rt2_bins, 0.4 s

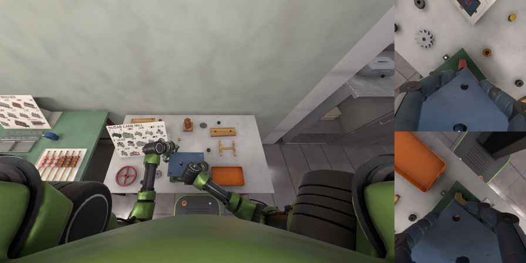R 288 -21 237, -2 -1 -100, -72 70 1, 51, tips 0 -42 145, 12 15 147, -12 37 146. L 410 171 240, -1 1 -100, 72 -70 -1, 50, tips 0 39 145, 12 -16 146, -12 -40 147. Base. Head 0 60. Camera 100 0 1094, 50 0 -87, 0 -100 0

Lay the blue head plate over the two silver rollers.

0 128 130 125 128 130 127 181 128 128 128 128 128 128 128 128 128 128 129 124 126 129 128 184 128 128 128 128 128 128 128 128 128 128 128 128 128 128
